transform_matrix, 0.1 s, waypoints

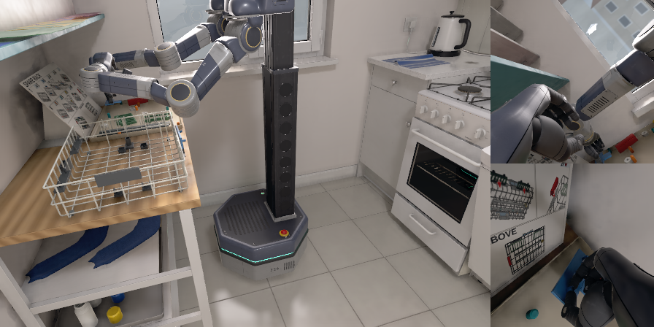R 654 -315 879, 0 0 -100, 29 -96 0, 0, tips 18 35 106, 19 53 107, 7 45 62, -10 42 56, -22 41 51. L 555 -28 1086, -5 -82 -57, 3 57 -82, 21, tips 15 -29 124, 21 -65 125, 4 -65 125, -12 -65 121, -28 -67 109. Base. Camera 340 1257 1328, -19 -85 -50, -97 25 -6
right matrix: 0.958 0.287 0.003 0.654 0.287 -0.958 0.004 -0.315 0.004 -0.003 -1.000 0.879; gripper: 0.000; thumb: 0.018 0.035 0.106; index: 0.019 0.053 0.107; middle: 0.007 0.045 0.062; ring: -0.010 0.042 0.056; little: -0.022 0.041 0.051
left matrix: -0.998 0.033 -0.047 0.555 0.057 0.568 -0.821 -0.028 0.000 -0.822 -0.569 1.086; gripper: 0.021; thumb: 0.015 -0.029 0.124; index: 0.021 -0.065 0.125; middle: 0.004 -0.065 0.125; ring: -0.012 -0.065 0.121; little: -0.028 -0.067 0.109
base: 0.000 0.000 0.000

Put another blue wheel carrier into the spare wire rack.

right matrix: 0.960 0.280 0.003 0.654 0.280 -0.960 0.004 -0.315 0.004 -0.003 -1.000 0.879; thumb: 0.018 0.038 0.104; index: 0.020 0.048 0.104; middle: 0.007 0.044 0.063; ring: -0.010 0.041 0.057; little: -0.021 0.041 0.052
left matrix: -0.999 0.027 -0.045 0.556 0.052 0.572 -0.818 -0.028 0.004 -0.820 -0.573 1.086; gripper: 0.020; index: 0.021 -0.064 0.126; middle: 0.004 -0.065 0.126; ring: -0.012 -0.067 0.122; little: -0.028 -0.068 0.109
